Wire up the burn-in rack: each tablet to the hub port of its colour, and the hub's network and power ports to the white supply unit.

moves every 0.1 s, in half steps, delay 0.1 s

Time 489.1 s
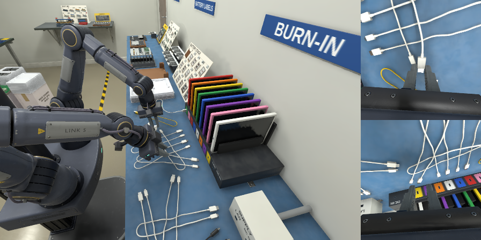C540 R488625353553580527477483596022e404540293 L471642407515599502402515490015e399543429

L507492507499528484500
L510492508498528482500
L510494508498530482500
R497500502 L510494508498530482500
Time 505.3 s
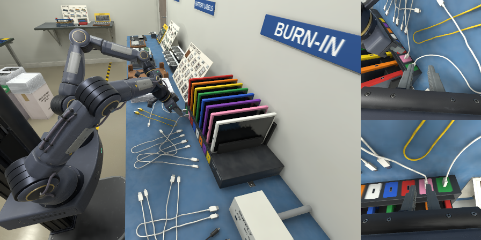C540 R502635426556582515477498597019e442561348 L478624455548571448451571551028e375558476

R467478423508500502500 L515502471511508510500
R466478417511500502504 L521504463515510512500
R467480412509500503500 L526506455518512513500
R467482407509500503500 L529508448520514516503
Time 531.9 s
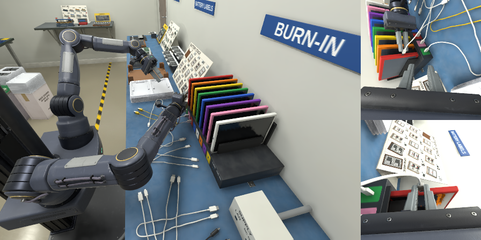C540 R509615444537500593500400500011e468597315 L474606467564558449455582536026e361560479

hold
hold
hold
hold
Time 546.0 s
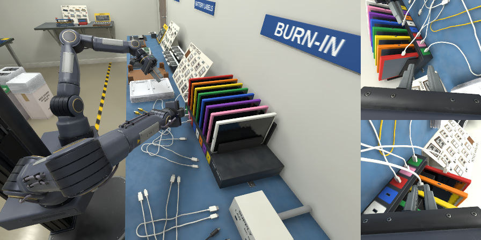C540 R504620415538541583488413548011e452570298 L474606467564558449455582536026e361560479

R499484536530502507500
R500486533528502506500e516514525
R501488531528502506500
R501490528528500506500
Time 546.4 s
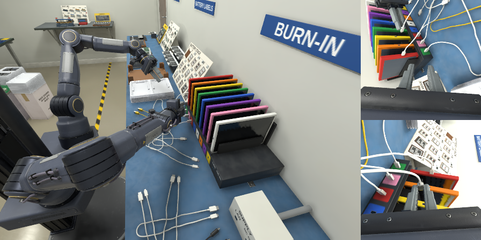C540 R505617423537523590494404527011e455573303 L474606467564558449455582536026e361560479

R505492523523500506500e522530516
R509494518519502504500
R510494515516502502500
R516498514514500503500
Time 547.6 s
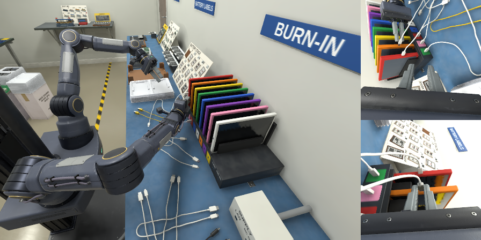C540 R512615431537500593500400500011e464588308 L474606467564558449455582536026e361560479

R497496499
hold
R500498500
R502498499
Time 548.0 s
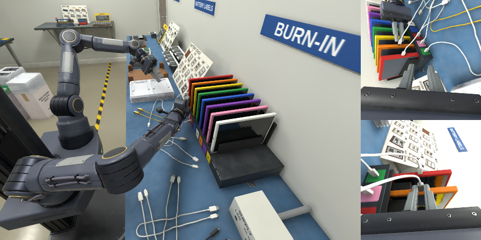C540 R512615432537500593500400500011e464588308 L474606467564558449455582536026e361560479

R502498499
R502498499
R503498501
R504498500
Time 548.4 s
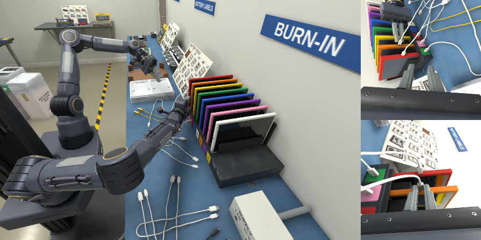C540 R512615432537500593500400500011e464589308 L474606467564558449455582536026e361560479

R504498500
R504498500
R507496500
R507498500
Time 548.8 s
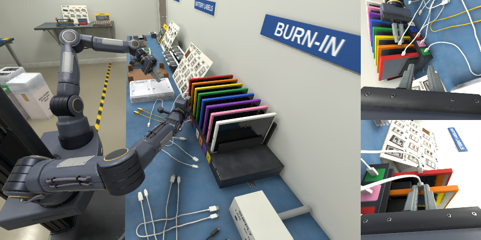C540 R513615432537500593500400500011e465590308 L474606467564558449455582536026e361560479

R509498499
R509498499
R512498500
R514498500
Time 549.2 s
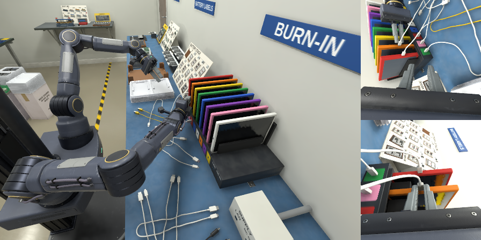C540 R513615432536500593500400500011e465591308 L474606467564558449455582536026e361560479

hold
R513498499e504510502
R512498500
R513498499
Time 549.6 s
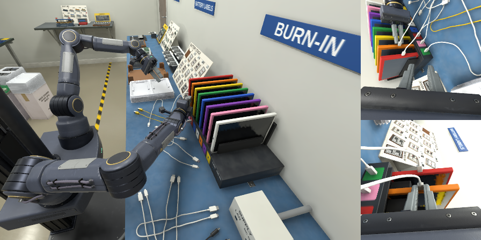C540 R514615432536500593500400500011e466592308 L474606467564558449455582536026e361560479

R514498500
hold
hold
hold
R511498498
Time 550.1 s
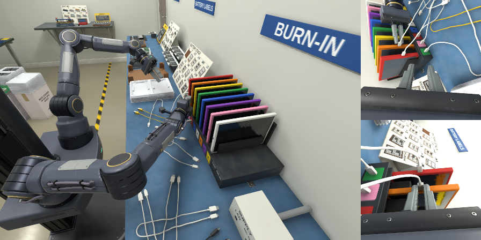C540 R514615432536500593500400500011e466593307 L474606467564558449455582536026e361560479

R506498498
R502498496
R500498496
hold
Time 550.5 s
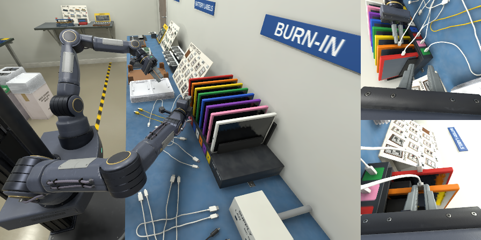C540 R514615432537500593500400500011e466592308 L474606467564558449455582536026e361560479

hold
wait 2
R501498497500500500515
R501498497500500500510
hold
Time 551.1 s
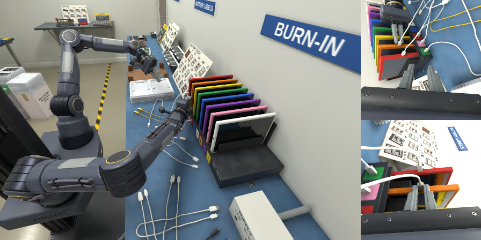C540 R514615432537500593500400500011e465592308 L474606467564558449455582536026e361560479

hold
hold
hold
R496498498
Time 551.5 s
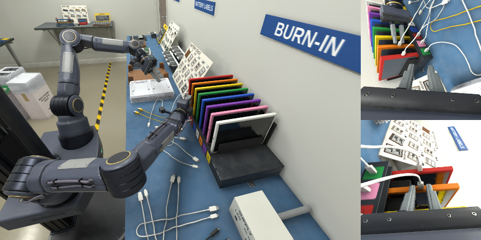C540 R514615432537500593500400500021e465592307 L474606467564558449455582536026e361560479

R491498487
R485498474
R481496460
R479496452
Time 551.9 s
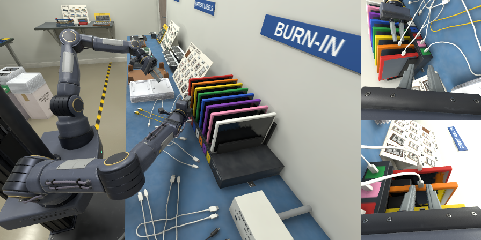C540 R513615429537500593500400500021e464590305 L474606467564558449455582536026e361560479

R486496449498500501500
R493498452
R495502451494502499500
R495504451492506498500
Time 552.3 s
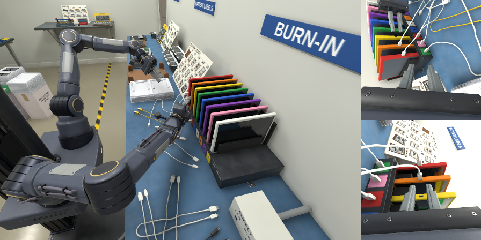C540 R511614419537501593500400501021e461588296 L474606467564558449455582536026e361560479

R495504448489508498500
R500504448486508497500
R502506444483510496500
R500508445479510497500
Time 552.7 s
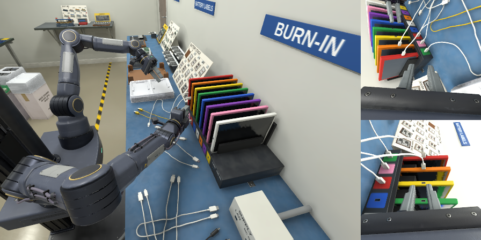C540 R510616408542508590499400509021e455580289 L474606467564558449455582536026e361560479

R501508442476512496500
R503508441476512496500
R501512442473514498500
R503514441471516500500
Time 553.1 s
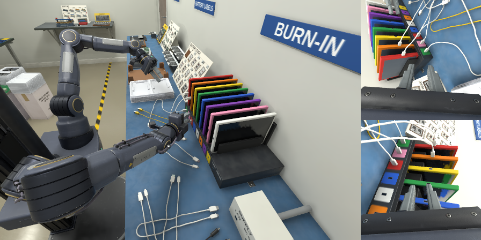C540 R511618396550521584498403526021e446569287 L474606467564558449455582536026e361560479

R503512441470516498500
R504514440469516501500
R504514440468516502500
R505514442468516502500
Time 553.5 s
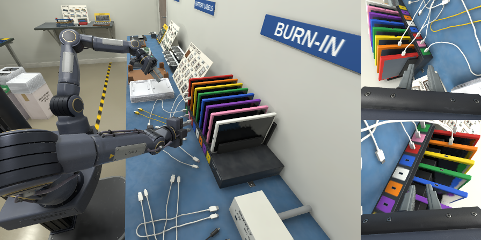C540 R512621384559538571501411546021e435555292 L474606467564558449455582536026e361560479

R505514445466516503500
R503514448467516504500
R501514450467514504500
R502514451468514506500
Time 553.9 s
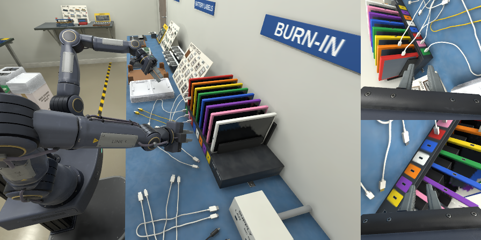C540 R513625371566556550511427568021e423544305 L474606467564558449455582536026e361560479

R504514455467514507500
R506514461467514507500
R504516462467514507500
R503516465469512508500e495498551
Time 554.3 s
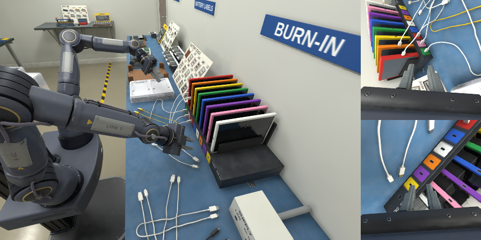C540 R514629362566570528521447582021e418540319 L474606467564558449455582536026e361560479

R502514470472510508500
R503516475474508507500
R500514481475506506500
R499514484477504508500
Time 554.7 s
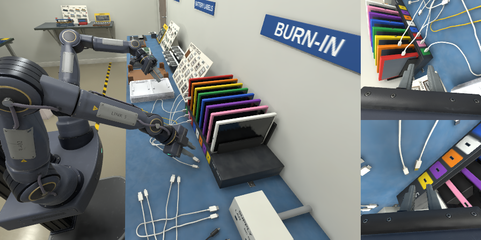C540 R514632356564576511529463588021e419541325 L474606467564558449455582536026e361560479

R499514491478502507500
R500514496480502506500
R499514498478502507500
R499514498479500509500
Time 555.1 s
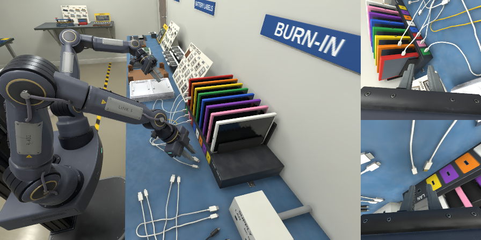C540 R515635354560580497532480592021e420542332 L474606467564558449455582536026e361560479

R497516499481500507500
R499516498483500506500
R499512498486500504500
R499506498491500504500
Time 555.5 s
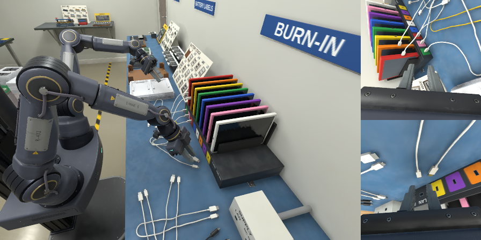C540 R515638355555582484533496594021e423545339 L474606467564558449455582536026e361560479

hold
R499500498
hold
hold
hold
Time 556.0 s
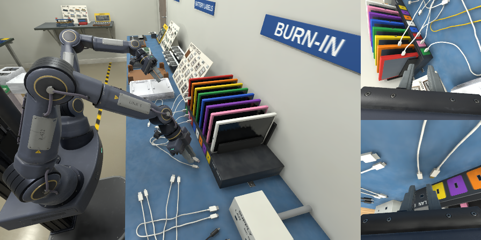C540 R515639355554582481533500594021e424546341 L474606467564558449455582536026e361560479

R507516496499496498500
R513530491501494497500
R515536490502492499500
R512532490500494500500
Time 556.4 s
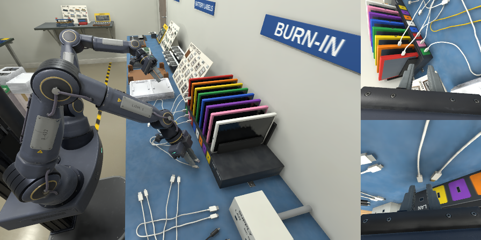C540 R517644354555582482531500595021e426547342 L474606467564558449455582536026e361560479

R507526493500496500500
R501516497
R499510498
R497506499
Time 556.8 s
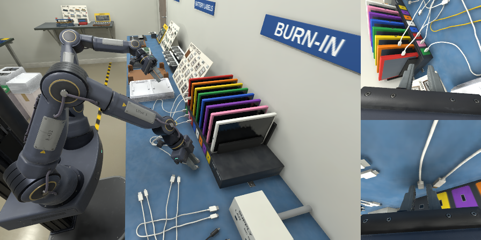C540 R518649353555582484528500596021e429549343 L474606467564558449455582536026e361560479

R499502498
hold
R499498498500500500493
hold
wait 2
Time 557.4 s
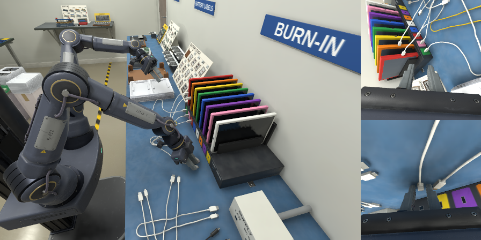C540 R518650353555582484528500596021e430550344 L474606467564558449455582536026e361560479

hold
R499500498500500500494
hold
hold
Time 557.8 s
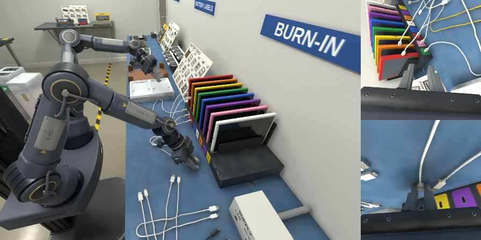C540 R518650353555582484528500596012e430550344 L474606467564558449455582536026e361560479

hold
R499500498500500500496
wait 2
R499486498
R501474497
R501464497502500499500
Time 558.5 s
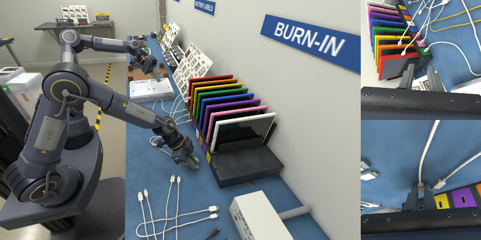C540 R518649353555582483528501596011e429550343 L474606467564558449455582536026e361560479

R499464498
R498464504504498500500
R495470510508496497500
R493472519514496496500
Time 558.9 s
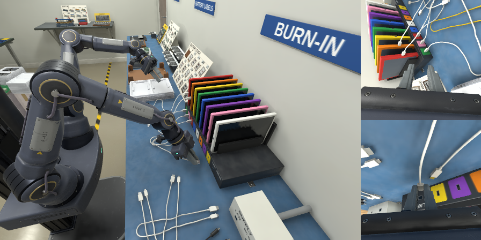C540 R518641354556582485527499596011e427547339 L474606467564558449455582536026e361560479

R491472527520494494500
R490474533525492494500
R489476535527490494500
R488478541530490495500
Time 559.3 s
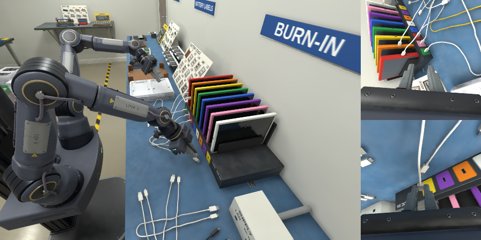C540 R517636359559581499523485596011e423544333 L474606467564558449455582536026e361560479

R486478545532488494500
R485478547534488494500
R484478546534488494500
R484478546536488496500
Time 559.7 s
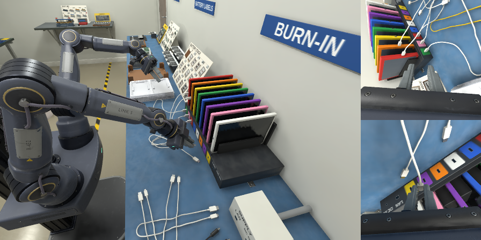C540 R514631369561576522514462592011e422542324 L474606467564558449455582536026e361560479

R484478546534488497500
R486480545534488497500
R488482544531488497500
R488484541529488498500
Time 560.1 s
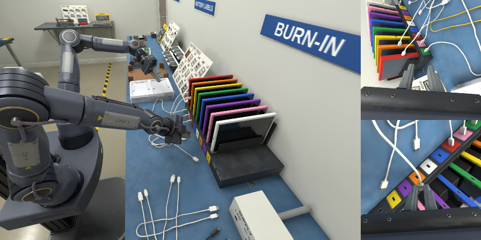C540 R511627379561566545505440580011e425543314 L474606467564558449455582536026e361560479

R488484541528488499500
R489482543529490500500
R489482545532488501500
R488482548532488501500
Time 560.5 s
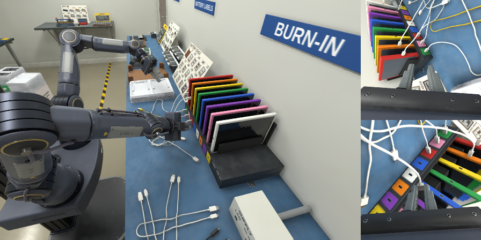C540 R509623389557554562499425566011e432549303 L474606467564558449455582536026e361560479

R491482549532488501500
R491482553533486503500
R492484550533486503500
R494484547531488504500
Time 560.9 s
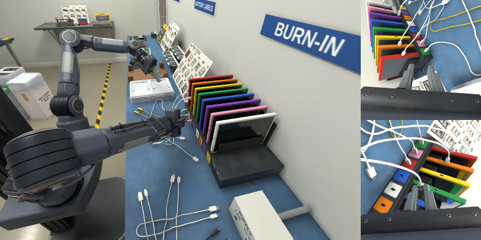C540 R507620400550538578495412546011e443562293 L474606467564558449455582536026e361560479

R496484545529490505500
R498486542528490503500
R500488538527490504500
R502490532524492504500
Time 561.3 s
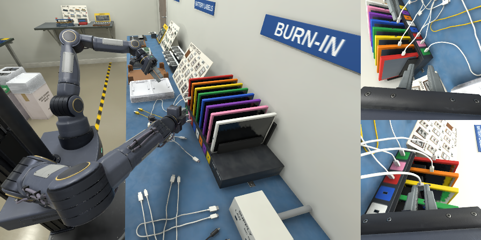C540 R507617410542521588495403525011e455580288 L474606467564558449455582536026e361560479

R503490527521494503500
R504494521518496503500
R508496516515498505500
R516498514512500504500
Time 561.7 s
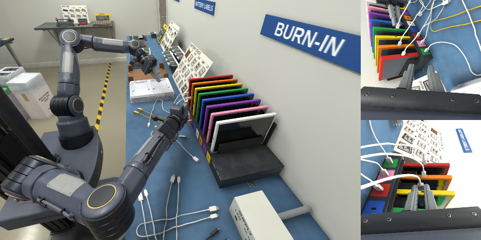C540 R508615416537508593497401510011e462599288 L474606467564558449455582536026e361560479

R522498512511500502500
R520496509510500501500
R515498505507500500500
R507498503
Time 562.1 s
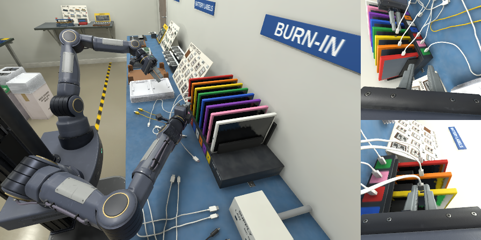C540 R513615419537501593499400501011e465610290 L474606467564558449455582536026e361560479

R503498501
hold
hold
hold
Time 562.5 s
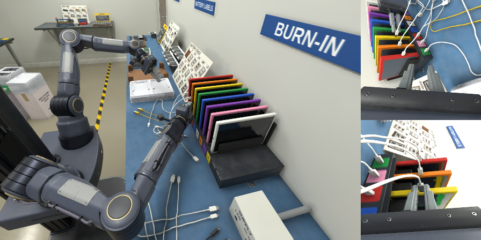C540 R514615419537500593499400500011e465613291 L474606467564558449455582536026e361560479

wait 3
R500498500
R502498499
R503498501
R502498499
